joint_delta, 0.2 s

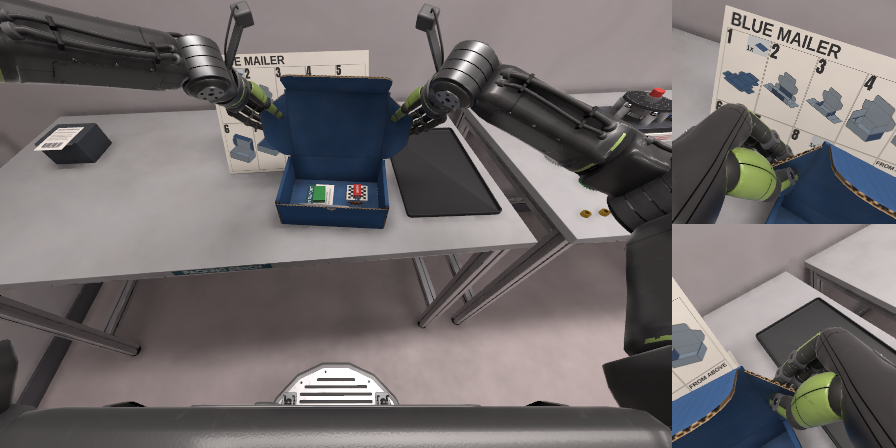R joints 87 40 -74 98 48 -78 122, 629 -142 1025, 43 53 -73, 67 -73 -13, 0, tips 15 37 124, 21 50 124, 4 51 125, -13 51 121, -28 50 109. L joints 128 29 -137 92 76 -35 132, 647 139 1025, 36 -58 -73, -76 -64 14, 0, tips 15 -39 125, 20 -51 126, 4 -52 125, -12 -52 121, -28 -50 110. Torso joints 352. Base. Head 0 52. Camera 97 0 1313, 61 0 -79, 0 -100 0

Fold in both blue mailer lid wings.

R501488499503492474533501t501518493i499494497m501495498r501496499l500499500 L495499516507486466537500t502479492i499511495m500505498r500501499l501502499 T499 B500500500
